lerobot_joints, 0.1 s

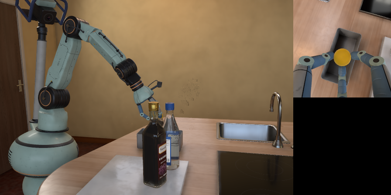R joints 56 13 114 45 28 56, 345 -410 1058, 45 -24 -86, -78 -57 -25, 36, tips 0 -28 146, 25 15 146, -17 10 145. Torso joints 280. Camera -232 -1350 1320, 48 86 -16, 87 -49 -2
{"j1.pos": 56.3, "j2.pos": 12.9, "j3.pos": 113.6, "j4.pos": 45.0, "j5.pos": 28.4, "j6.pos": 56.4, "grip.pos": 25, "thumb_x.pos": 0.0, "thumb_y.pos": -28.4, "thumb_z.pos": 146.3, "index_x.pos": 25.2, "index_y.pos": 15.3, "index_z.pos": 146.5, "middle_x.pos": -16.8, "middle_y.pos": 9.8, "middle_z.pos": 144.8, "t1.pos": 280.0}

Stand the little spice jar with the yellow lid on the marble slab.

{"j1.pos": 57.4, "j2.pos": 6.5, "j3.pos": 113.3, "j4.pos": 35.9, "j5.pos": 33.1, "j6.pos": 67.6, "grip.pos": 14, "thumb_x.pos": 0.0, "thumb_y.pos": -23.4, "thumb_z.pos": 145.2, "index_x.pos": 21.2, "index_y.pos": 9.4, "index_z.pos": 144.5, "middle_x.pos": -15.8, "middle_y.pos": 9.6, "middle_z.pos": 144.4, "t1.pos": 280.0}
